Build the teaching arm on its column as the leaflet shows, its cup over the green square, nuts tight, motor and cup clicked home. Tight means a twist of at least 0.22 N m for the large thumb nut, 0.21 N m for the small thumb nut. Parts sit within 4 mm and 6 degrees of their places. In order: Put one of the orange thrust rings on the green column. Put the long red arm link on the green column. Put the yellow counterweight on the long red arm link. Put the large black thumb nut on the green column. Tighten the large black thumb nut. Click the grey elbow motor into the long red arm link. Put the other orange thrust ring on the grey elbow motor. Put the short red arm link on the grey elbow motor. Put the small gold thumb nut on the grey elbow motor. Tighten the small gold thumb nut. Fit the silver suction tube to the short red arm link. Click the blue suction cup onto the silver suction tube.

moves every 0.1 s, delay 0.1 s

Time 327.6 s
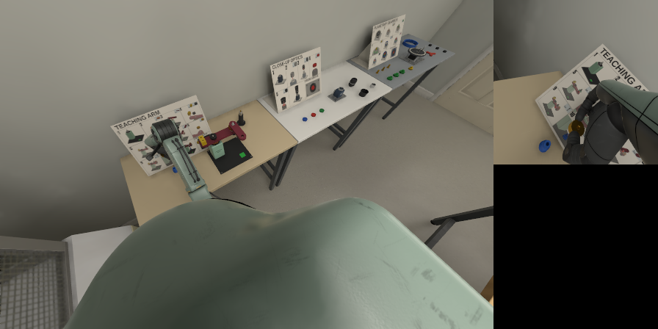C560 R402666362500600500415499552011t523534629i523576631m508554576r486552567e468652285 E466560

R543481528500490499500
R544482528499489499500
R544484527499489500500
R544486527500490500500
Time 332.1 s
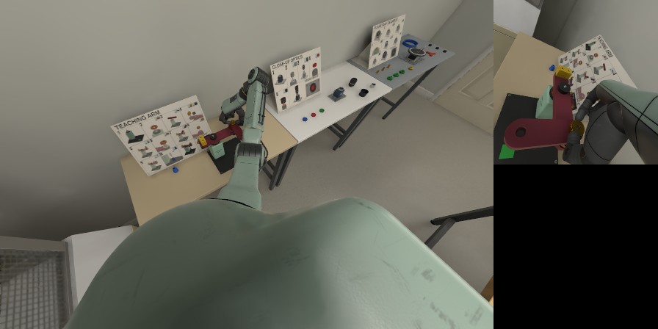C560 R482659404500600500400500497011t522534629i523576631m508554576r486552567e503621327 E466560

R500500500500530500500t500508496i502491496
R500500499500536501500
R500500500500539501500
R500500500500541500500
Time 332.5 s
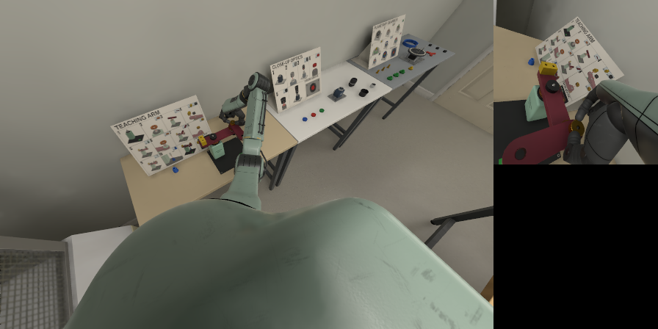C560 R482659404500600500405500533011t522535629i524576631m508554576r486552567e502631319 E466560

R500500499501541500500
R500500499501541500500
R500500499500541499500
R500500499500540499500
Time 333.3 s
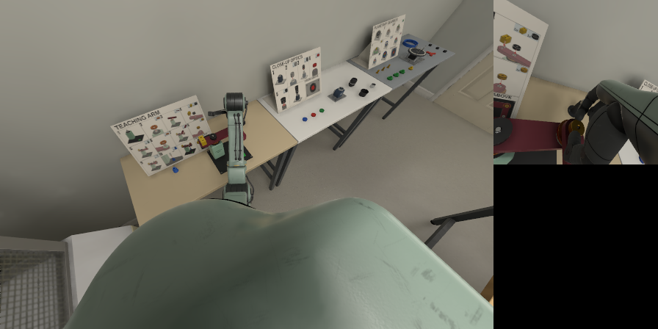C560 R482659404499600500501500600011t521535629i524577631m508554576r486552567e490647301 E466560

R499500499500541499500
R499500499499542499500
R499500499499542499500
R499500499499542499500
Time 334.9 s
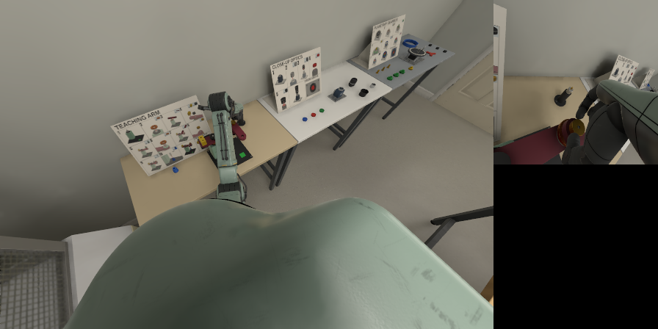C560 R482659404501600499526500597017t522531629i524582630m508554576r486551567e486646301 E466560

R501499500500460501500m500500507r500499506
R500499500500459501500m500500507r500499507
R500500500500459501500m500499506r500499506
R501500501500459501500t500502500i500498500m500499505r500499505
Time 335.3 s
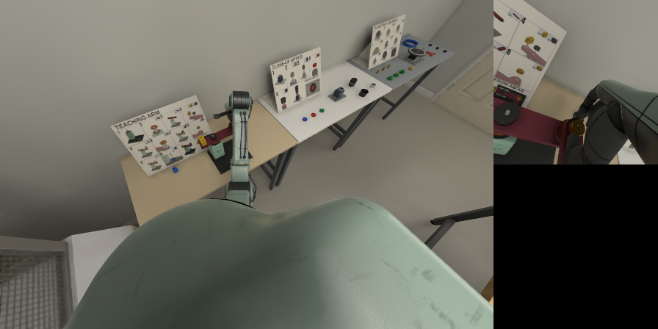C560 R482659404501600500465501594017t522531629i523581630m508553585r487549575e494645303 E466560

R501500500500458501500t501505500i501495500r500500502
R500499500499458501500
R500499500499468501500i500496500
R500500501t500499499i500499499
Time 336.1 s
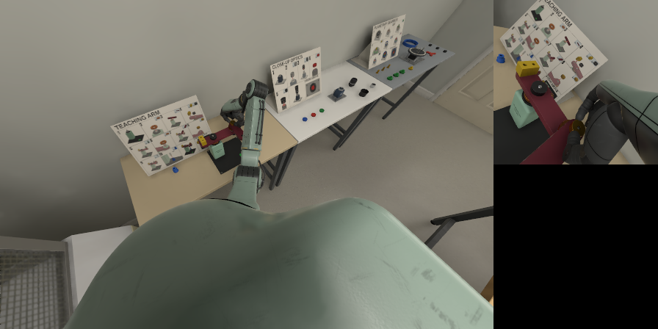C560 R482660404500600500421500561011t522534628i523577630m508552588r487549578e500638312 E466560

R500500500500540500500m500500496r500500497
R500500500500540500500m500500496r500500497
R501500500500541499500t501508497i502491496m500500496r500501497
R501500499500541499500
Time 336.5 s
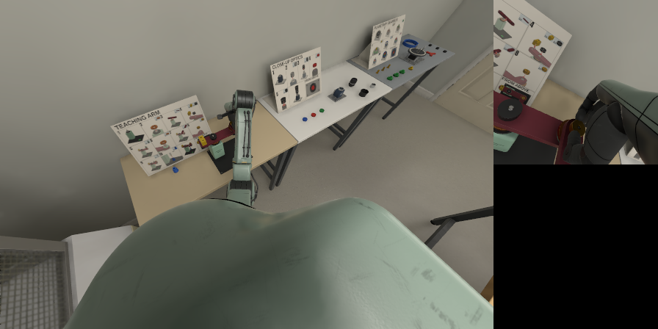C560 R482660404499600500472500596010t522535628i523577631m508552583r487549574e494646302 E466560

R500500499500540499500m500500496r500501497
R500500499500540499500
R500500499500541499500m500501497r500501497
R500500499499541499500
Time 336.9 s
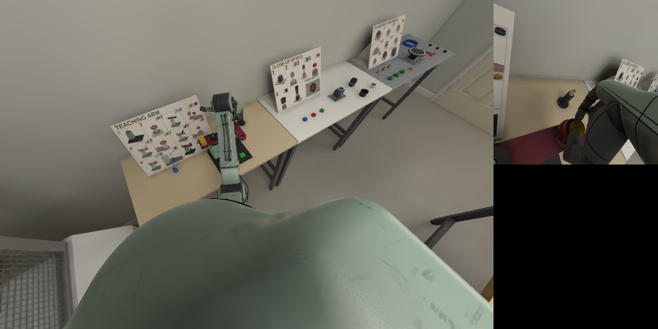C560 R482660404500600500534500594010t522535628i524577631m508552578r487550570e486646301 E466560

R500500499499542500500
R500500499500542500500m500502499r500501499
R500500499499541499500t500507498i500492497m500501499
R499500498499529499500t500503499i500497499
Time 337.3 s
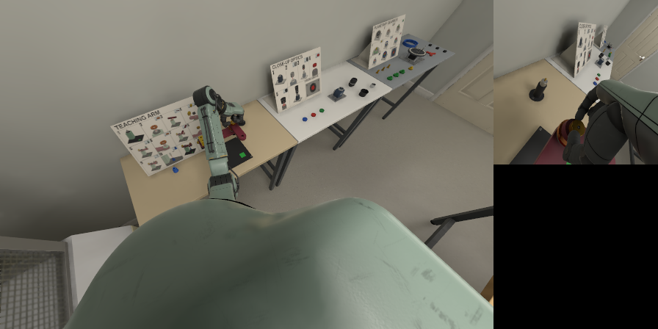C560 R482660404499600501583500555011t523535628i524577631m508553576r487551568e478640308 E466560

R499500498t499500500i501500500m500499501r500499501
R500500498499489500500t500499500i501501500
R500500498499469500500t500498500
R500500499500460500500t500498500i499501500
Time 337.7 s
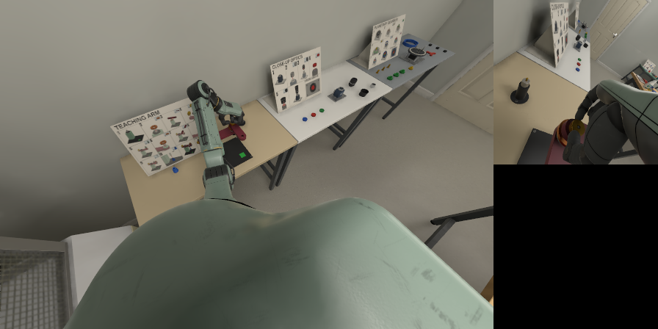C560 R482660404500600500592500539012t522535629i524578631m508553577r487551568e475636312 E466560

R500501500500458500500t500497500i499502499
R499501500500458501500t500498500
R499500500500458501500
R500499500501459501500i500501500m500499502r500500501
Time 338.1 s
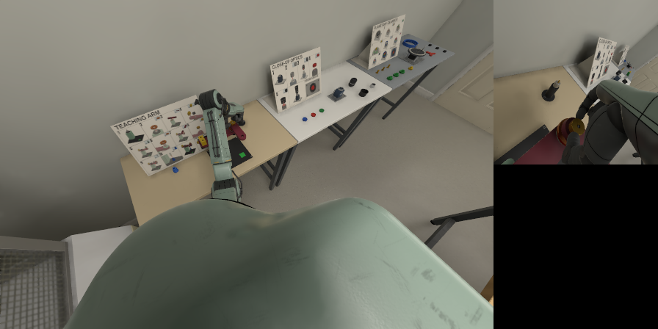C560 R482660404501600499553501585016t522532629i523580630m508553577r487550569e482645303 E466560

R500499500501460501500m500499506r500499505
R501500500500460501500m500500507r500499506
R501500500500460501500m500500507r500499507
R500500500500459501500m500500506r500499506
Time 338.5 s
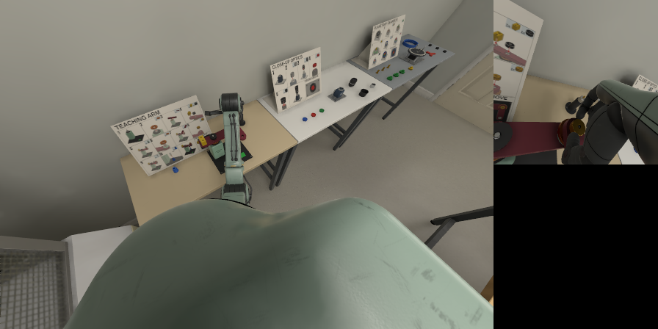C560 R482660404501600499494501600016t522531629i523581630m508552582r487549573e491646301 E466560

R500499500500458501500m500500505
R500498501501458502500t500502500i500498500r500500503
R500499500500458502500t500505500i500495500m500501502
R501499500500459501500r500500501
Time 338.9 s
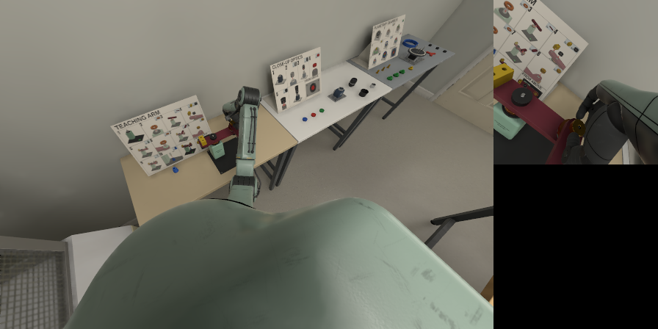C560 R482660404501600500436501577016t522532629i523581630m508552589r487548579e498642308 E466560

R501499501500470501500i500496500
R500499501500488501500t499499499i500499499
R500499500500510501500t500503498i501496498m500500497r500500497
R500500500500529500500t500507497i502493497m500499496r500500496
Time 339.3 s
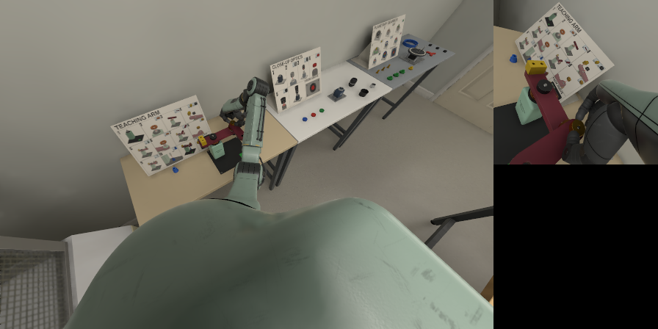C560 R482660404500600500410500545012t523534629i523577631m508553589r487549580e501634316 E466560

R500500500500539500500i501493497
R500499500500541500500t500509497i501491497m500500496r500500497
R500500500500541500500m500500496r500500497
R500500500501540500500m500500496r500500497
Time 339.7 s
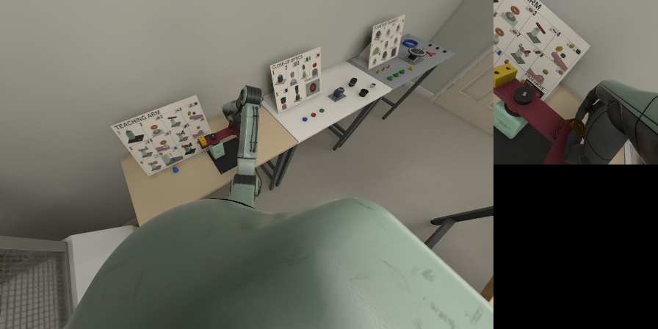C560 R482660404500600499445500584011t522535628i524577630m508552585r487549576e497643306 E466560

R500500500501540499500m500500496r500500497
R500500500500540499500m500500496r500501497
R500500499500540500500
R500500499500541500500t501508497m500501497r500501497
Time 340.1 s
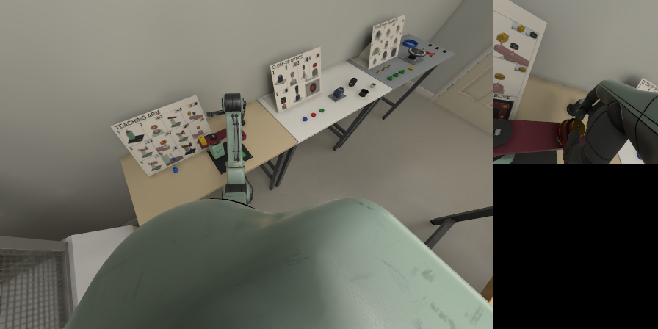C560 R482660404500600500504500600011t522535629i524577631m508552580r487549572e490647300 E466560

R500500499499541499500
R500500499499541499500
R500500499499542500500m500501499r500501498
R500500499499542500500
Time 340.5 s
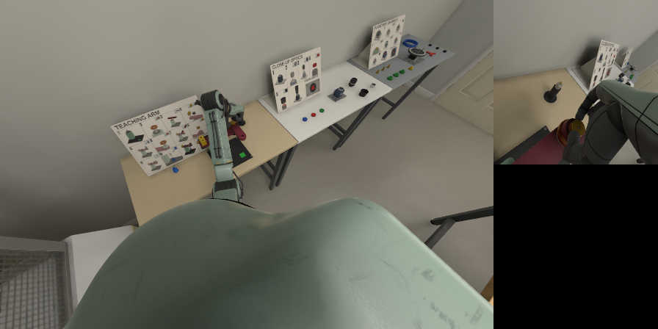C560 R482660404500600500563500578011t522535629i524577631m508553577r487550569e481644304 E466560

R500500499499540499500t500507497i501492496
R500500498500527499500t500503499i500497499r500500501
R499500498500511500500t500499500i500501500m500499501r500499501
R500500498499503500500
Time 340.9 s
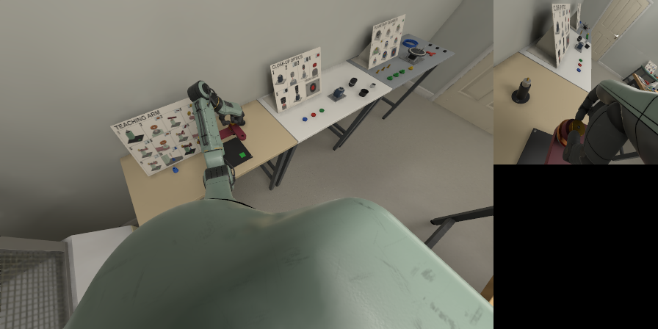C560 R482660404500600501594500533012t523535629i523577631m508554576r487551568e475635312 E466560

Rt500498500i500501500
Ri500501500
R499500500t500497501i500502500
Rt500498500i500502500
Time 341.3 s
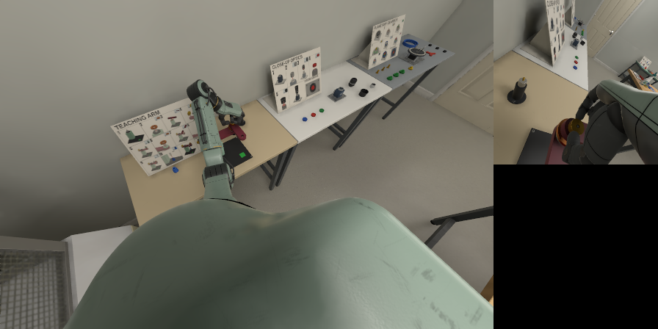C560 R482660404500600500595500530014t523533629i523579631m508553577r487550568e474634314 E466560

Rt500499500i500502500
R500499500500499500500
R500500500500498500500m500499504r500499504
R499500500500489500500m500500507r500499507
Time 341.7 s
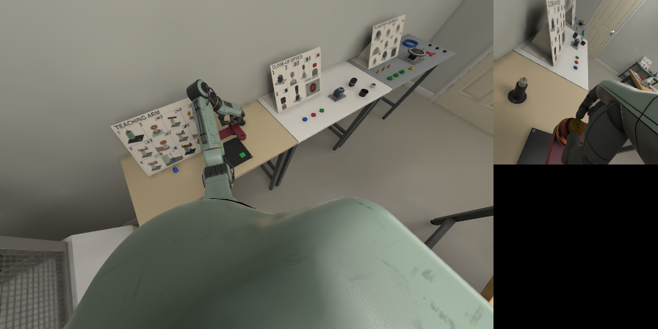C560 R482660404500600500595500531017t523532629i523581631m508553577r487550568e474634314 E466560

R499500500500473500500m500499509
R500500499500462501500m500500507r500500507
R501500499500459501500m500500505
R501500500501459500500
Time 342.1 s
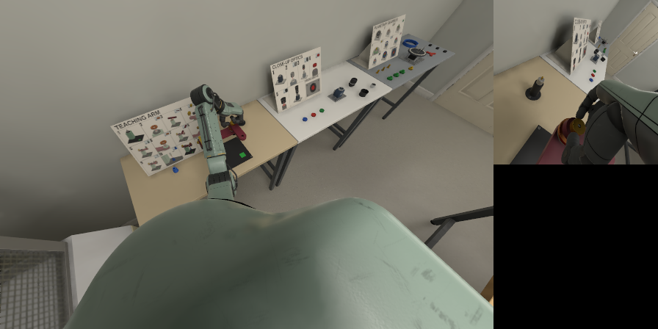C560 R482660404500600499578500562016t523532629i523582631m508552586r487549576e478641307 E466560

R500500500501459500500
R500500500500460501500m500500501
R500500500500460501500
R500500500501460501500
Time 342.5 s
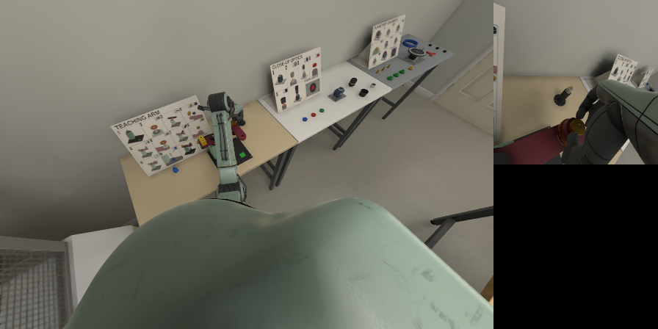C560 R482660404501600499527501596016t523532629i523582631m508552589r487549579e486646301 E466560

R500499500501460501500r500500501
R501500500500460501500
R501500500499459501500
R500500500499459501500t500501500i500498500
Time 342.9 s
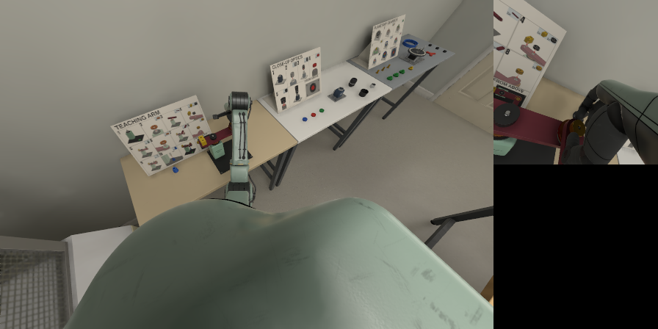C560 R482660404502600500467500594016t523532629i523582631m508552589r487549580e494645303 E466560

R500499500500459502500t499505500i500494500
R500500500500459502500
R500499500499467501500t500504500i501495500
R500499501t500500499i500498499
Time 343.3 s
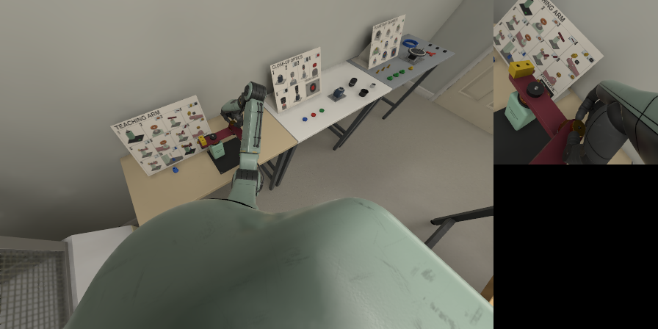C560 R482660404501600501417500556011t522534629i523577631m508552589r487549580e500637313 E466560

R500500501500505501500t500503497i501496497m500500497r500500497
R500500500500525500500t500507496i501493495m500500496r500500496
R500500500500538500500t500508497i501493496
R500499500500542500500t500509497i501491497m500500496r500500497
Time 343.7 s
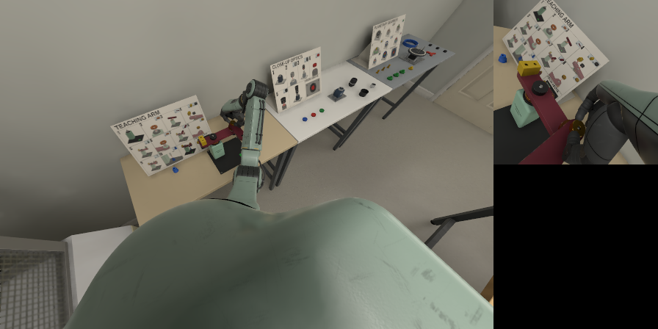C560 R482660404500600500420500560011t523534628i524577630m508552587r487549577e500638312 E466560

R500499500500541500500m500500496r500500497
R500499500500540500500i502490496m500500496r500500497
R500500500500540500500m500500496r500500497
R500500499500540499500m500500496r500501497
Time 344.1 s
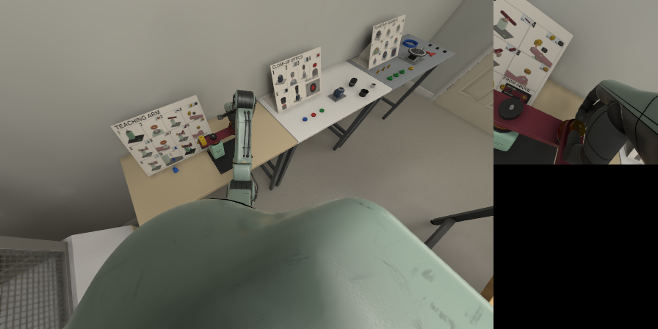C560 R482660404500600500471500596011t522535629i523577631m508552582r487549574e494646302 E466560

R500500499500540499500
R500500499500541499500m500501497r500501497
R500500498500541499500
R500500498499541500500m500501498r500501497
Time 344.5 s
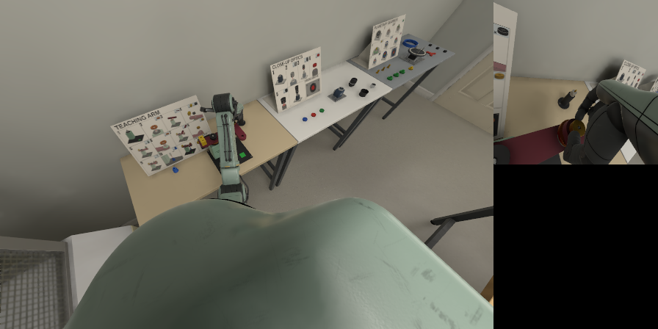C560 R482660404500600500532500595011t522535629i524577631m508553578r487550570e486646300 E466560

R500500498499542500500
R500500498499542499500
R499500498499542499500t501507497i501491496r500501500
R499500498499530500500t500503498i500496498
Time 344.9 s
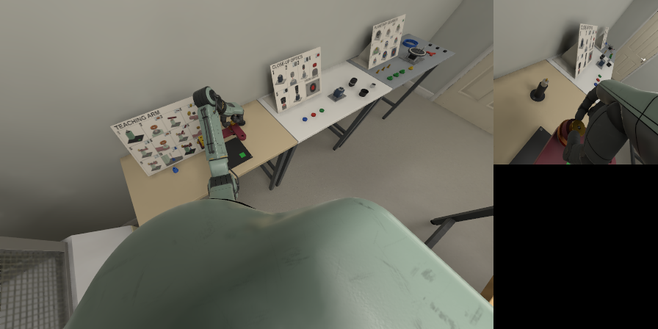C560 R482660404500600501582500557011t522535629i524577631m508554576r487551567e477640308 E466560

R499499497499513500500t499500500i501500500r500500501
R499499497499491500500t500499500i500501500r500499500
R499500498499471500500i500501500
R499500498499461500500t500498500i500501499
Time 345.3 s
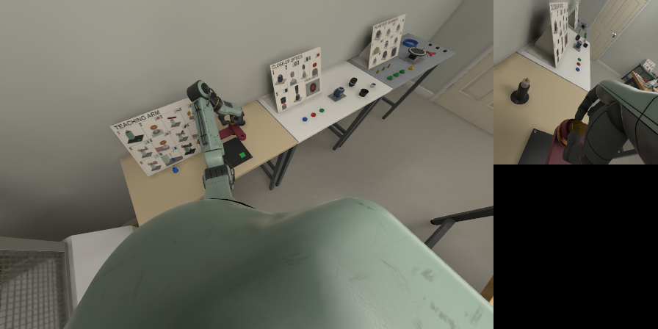C560 R482660404500600501592500538012t522535629i524578632m508554576r487551568e475636311 E466560

R499500499500458500500t500497500i500501499
R500501500500458500500i500502499
R500502500500459500500
R500501499500460501500m500500501r500500501
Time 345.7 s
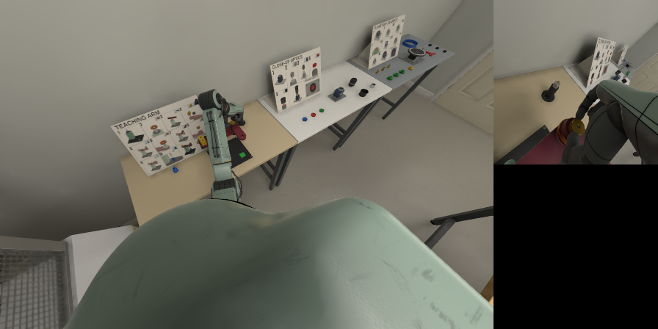C560 R482660404501600500554500584016t522532629i524580631m508554576r487551568e482645303 E466560

R500500499500460501500i499500500m500499506r500498506
R500500500500460501500m500498509r500499506
R500500500500460501500m500498509r500499507
R500500500500459501500m500500507r500499506
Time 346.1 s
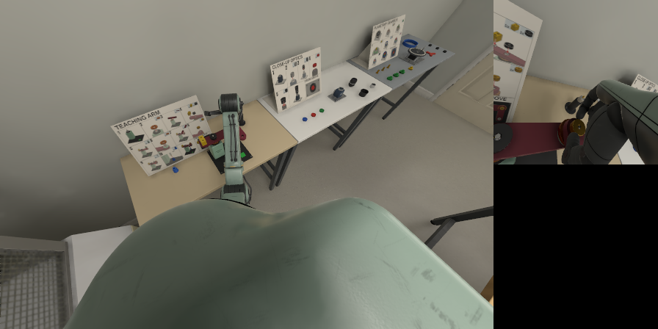C560 R482660404501600500496500600016t522531629i523582631m508552581r487549572e490647301 E466560

R501500500499458501500m500501505r500499505
R501500500499459501500t500502500i500498500r500500504
R500500500499459501500t500505500i501495500r500500502
R500500500499458501500i501495500
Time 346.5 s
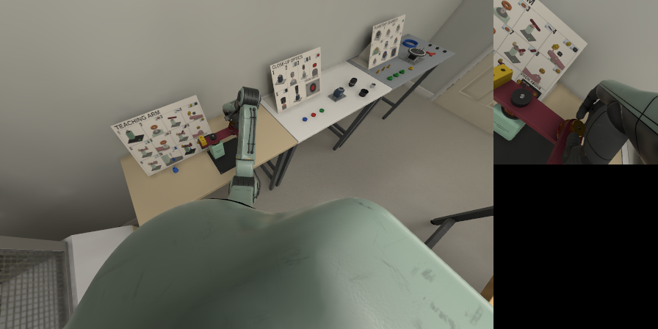C560 R482660404501600500438501578016t522532629i523581631m508552589r487548579e498642307 E466560

R500499500500468501500i501495500
R500499501t500500499i500499499r500500499
R500500501499508501500t499504497i500496497m500500497r500500497
R500500500499528501500t500507496i501494496m500499496r500500496
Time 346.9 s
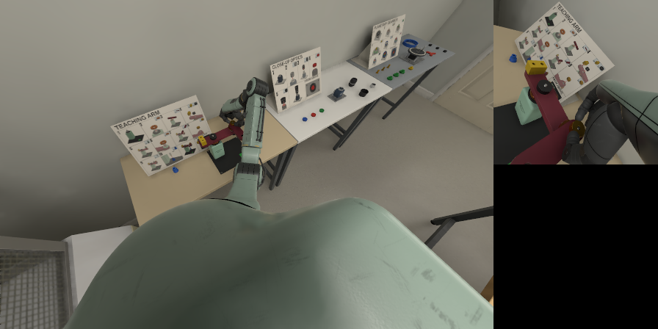C560 R482660404501600501410500544011t523534629i524577631m508553589r487548580e501634315 E466560

R500500500500538500500
R500500500500541500500t500509497i501492497m500500496r500500496
R499500500500541500500i501491497m500500496
R500500500500540500500m500500496r500500497
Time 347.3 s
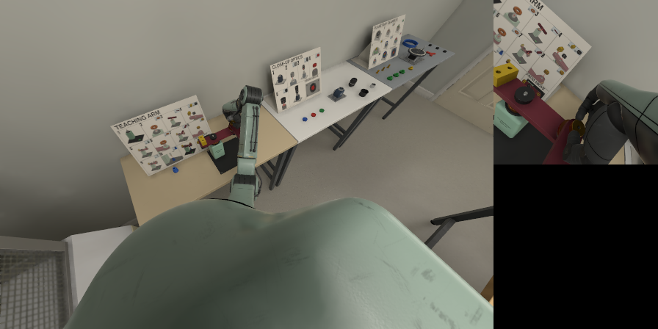C560 R482660404500600500444500583011t523535628i524577630m508552585r487548575e497643306 E466560

R500500499500540500500m500500496r500501497
R500500499500540499500
R500500499500540499500m500500496r500501497
R500500499500541499500
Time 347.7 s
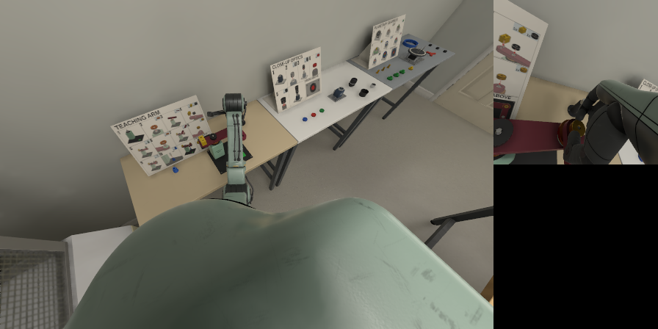C560 R482660404500600500503500600010t522535629i523577631m508552580r487549571e490647300 E466560

R500500499499541499500t501508496m500501497r500501497
R500500498499541500500
R500500498499542500500
R499500498499542499500m500501499r500502499
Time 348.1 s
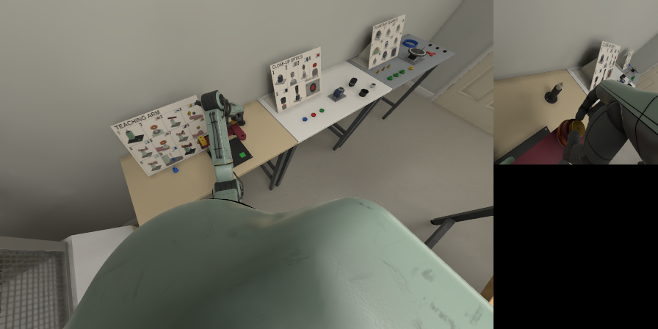C560 R482660404499600501561500579011t523535629i523577631m508553576r487550568e481644303 E466560

R499500498499541499500t500507497i501492497m500501500r500501500
R499500498499529500500t500503499i501497499
R499500498499513500500t500499500i500501500m500499500r500499501
Rm500499500r500499500
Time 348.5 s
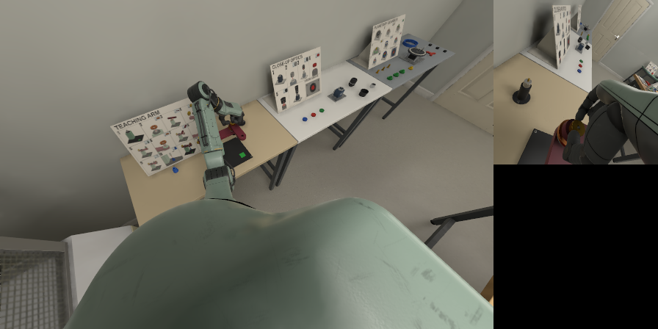C560 R482660404500600501594500534011t523535629i523577631m508554576r487552568e475635312 E466560

Rt500498500
Rt500498500i500501500
R499501499499500500500t500497500i500502500
Rt500498500
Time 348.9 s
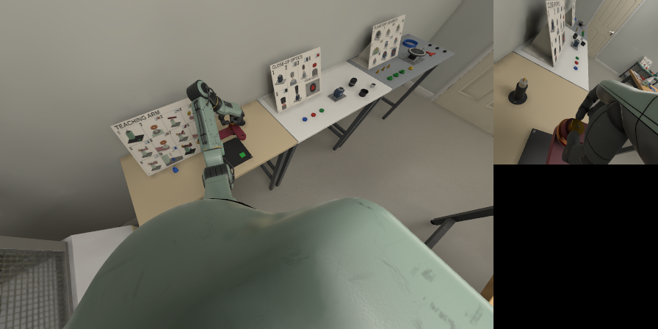C560 R482660404500600501595500531013t523533629i523579631m508553576r487551568e474635313 E466560

R499500499500499500500i499502499
R499500499500496500500
R500500499500483500500
R500500500500468500500
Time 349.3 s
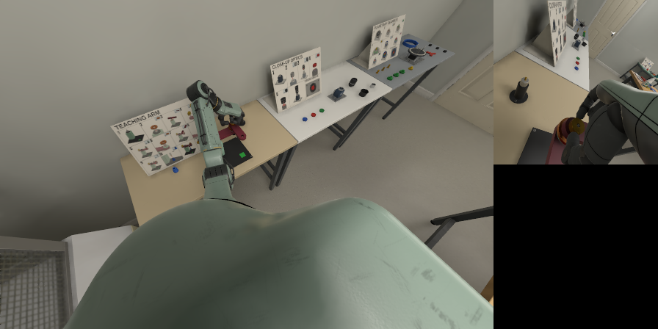C560 R481660404500600500594500533017t523532629i523582630m508553576r487551568e474635313 E466560

R500500499500460500500i500499500
R500500499500458500500
R501500500500459501500
R500500500500460501500
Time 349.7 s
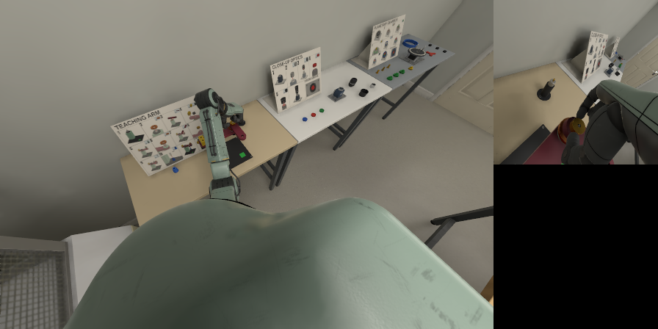C560 R481660404501600499562500578017t523531629i523582630m508553576r487551568e481644304 E466560

R500501500501460501500
R500500500501460501500m500500501r500500501
R500499500500460501500m500499507r500498506
R500500500500460501500m500498509r500499506
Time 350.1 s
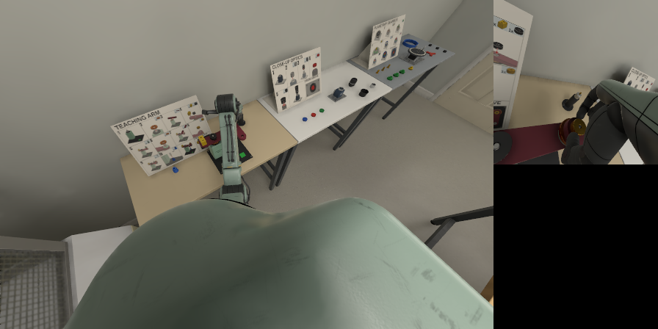C560 R481660404501600500505500600016t523531629i523581630m508553576r487551568e489647300 E466560

R501501500500460501500m500499509r500499507
R501500500499460501500t499500500m499501507r500499506
R500499500499459501500t499503500i500497500m499501505r500499506
R500500500500459501500t500505500i501495500
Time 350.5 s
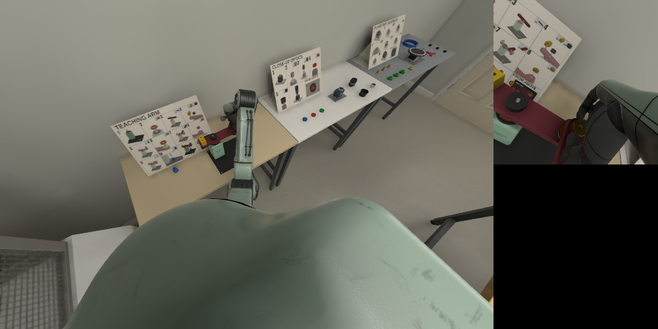C560 R481660404501600500447501585016t523532629i523581630m508552587r487549576e496643305 E466560

R501500500500460501500
R501499500499474501500t500499500i500500499
R500499501499492501500t499501499i500499499m500500499r500500499
R499500501499514501500t499504498i500496498m501500496r500500496
